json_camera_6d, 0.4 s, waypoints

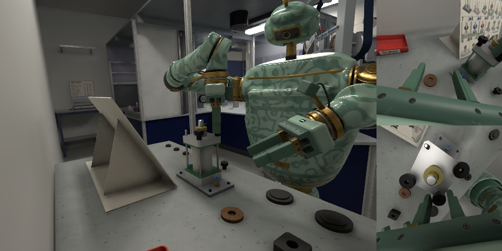R 81 7 562, 5 99 16, 18 -17 97, 31. L 141 60 410, -87 45 19, 12 -18 98, 57. Base. Camera 1125, -5 -98 -18
{"right": {"position": [0.081, 0.007, 0.562], "rotation": [-0.982, 0.016, 0.188, 0.182, -0.169, 0.969], "gripper": 0.031}, "left": {"position": [0.141, 0.060, 0.410], "rotation": [-0.476, -0.873, -0.107, 0.116, -0.183, 0.976], "gripper": 0.057}, "base": [0.000, 0.000, 0.000]}

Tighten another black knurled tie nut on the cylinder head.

{"right": {"position": [0.081, 0.007, 0.562], "rotation": [-0.695, 0.152, -0.703, -0.718, -0.081, 0.692], "gripper": 0.031}, "left": {"position": [0.141, 0.061, 0.411], "rotation": [-0.477, -0.873, -0.107, 0.116, -0.183, 0.976], "gripper": 0.057}, "base": [0.000, 0.000, 0.000]}
